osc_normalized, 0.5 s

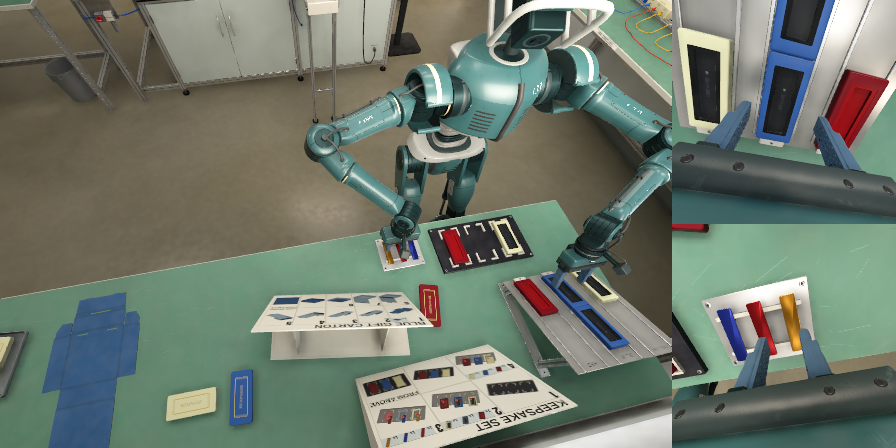R 331 -326 68, 0 0 -100, 0 -100 0, 36. L 565 140 116, 40 0 -92, -1 -100 0, 76. Base. Camera 690 -608 990, -46 10 -88, 20 98 1

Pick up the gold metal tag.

[-0.011, -0.072, -0.084, 0.003, -0.001, 0.008, 0.34, 0.011, 0.004, 0.003, 0.000, 0.000, 0.000, -0.38, 0.000, 0.000, 0.000]
